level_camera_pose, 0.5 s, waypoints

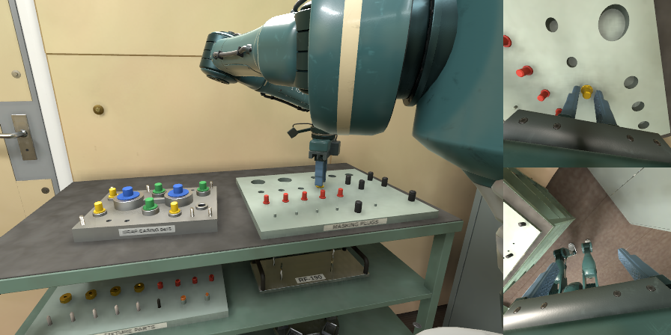R 583 44 437, 0 100 0, 94 0 -35, 110. L 194 252 714, 0 100 0, 45 0 89, 28. Base. Camera 292, 0 29 96, 100 1 0
R646511359500600500594500465110 L549563429500600500545500589028 B500500500

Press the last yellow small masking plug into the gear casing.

L549565429500600500546500589000
